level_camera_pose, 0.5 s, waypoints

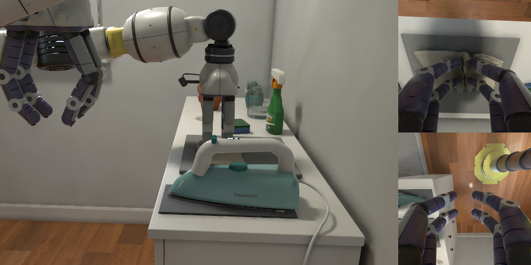R -270 181 730, 0 100 0, -100 0 3, 40, tips 29 -33 235, 29 33 234, -29 33 235, -29 -33 235. L 61 362 1108, 0 100 0, 1 0 100, 18, tips 30 24 233, 29 -20 233, -29 -19 233, -29 20 233. Camera 1201, 1 29 96, 100 -2 0
R433545433500600500400500503040t500500500i500500500m500500500r500500500 L515591527500600500501500600018t500500500i500500500m500500500r500500500

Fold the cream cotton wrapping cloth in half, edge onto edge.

R446545441500600500400500503044t500498500i500502500m500502500r500498500 L515589528500600500502500600066t500524502i500473502m500471502r500529502
